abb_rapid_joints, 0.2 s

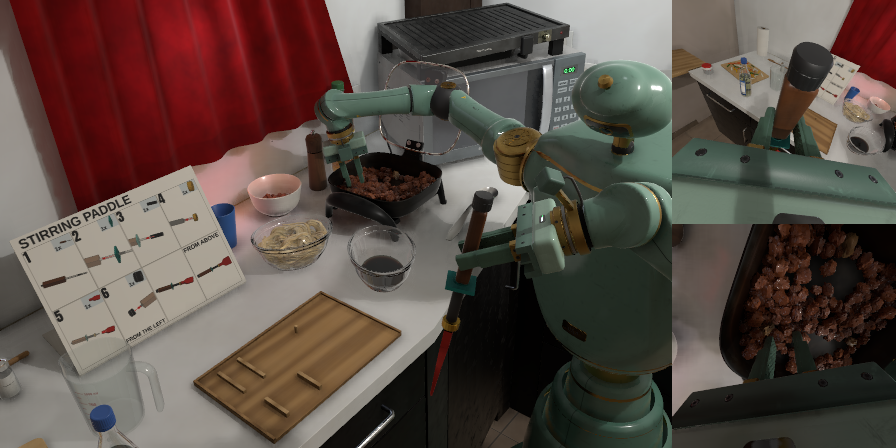R joints 82 107 -73 81 144 -129 -38, 231 -672 1000, -16 13 -98, -84 51 20, 25. L joints 104 47 -56 107 105 -68 35, 559 109 1302, 63 -69 -35, -74 -67 -2, 26. Torso joints 290. Base. Camera 1075 655 1801, -43 -74 -51, -84 54 -8
T_ROB_R: MoveAbsJ [82.4,107.4,-73.5,80.6,144.1,-128.7,-38.1], vmax, fine, tool0;
T_ROB_R: g_MoveTo 24.5;
T_ROB_L: MoveAbsJ [104.4,47.1,-56.1,106.7,104.6,-68.0,35.1], vmax, fine, tool0;
T_ROB_L: g_MoveTo 26.3;
Set_torso [289.9];
Set_base [0.0,0.0,0.0];

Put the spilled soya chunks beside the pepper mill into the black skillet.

T_ROB_R: MoveAbsJ [80.8,107.6,-70.0,80.5,146.5,-132.1,-35.8], vmax, fine, tool0;
T_ROB_R: g_MoveTo 27.5;
T_ROB_L: MoveAbsJ [104.4,47.2,-56.0,106.8,104.6,-67.9,35.1], vmax, fine, tool0;
T_ROB_L: g_MoveTo 0.2;
